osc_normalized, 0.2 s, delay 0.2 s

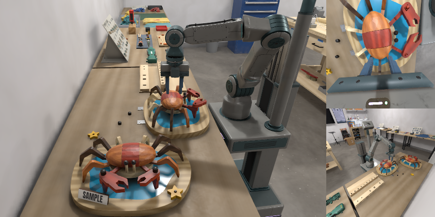R 423 150 148, -1 0 -100, -99 13 1, 42. Base. Camera 594 1050 593, -12 -86 -50, -99 14 0

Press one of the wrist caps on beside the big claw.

[0.171, 0.002, -0.018, 0.013, 0.006, 0.236, 0.29, 0.000, 0.000, 0.000]
